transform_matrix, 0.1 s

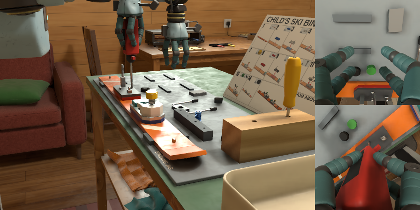R 374 79 1008, 0 3 -100, -63 -77 -2, 15, tips 20 -15 128, 19 15 128, -19 17 129, -19 -19 130. L 534 99 929, 0 0 -100, 0 -100 0, 39, tips 19 28 131, 19 -28 131, -19 -28 131, -19 28 131. Base. Camera 89 -955 1140, 32 90 -30, 94 -34 0
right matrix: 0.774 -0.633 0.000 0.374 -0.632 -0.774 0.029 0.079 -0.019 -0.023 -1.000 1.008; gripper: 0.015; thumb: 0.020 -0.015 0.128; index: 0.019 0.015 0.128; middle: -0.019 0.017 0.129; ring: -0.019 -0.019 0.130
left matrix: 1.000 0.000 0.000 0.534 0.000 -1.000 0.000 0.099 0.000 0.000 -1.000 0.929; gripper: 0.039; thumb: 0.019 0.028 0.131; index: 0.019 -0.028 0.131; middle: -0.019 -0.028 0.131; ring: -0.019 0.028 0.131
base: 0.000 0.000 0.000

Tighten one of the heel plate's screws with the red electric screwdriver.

right matrix: 0.775 -0.632 0.009 0.375 -0.632 -0.773 0.047 0.080 -0.023 -0.043 -0.999 1.008; gripper: 0.000; thumb: 0.018 0.008 0.116; index: 0.019 -0.020 0.106; middle: -0.019 -0.022 0.103; ring: -0.019 0.022 0.103
left gripper: 0.040; index: 0.019 -0.029 0.131
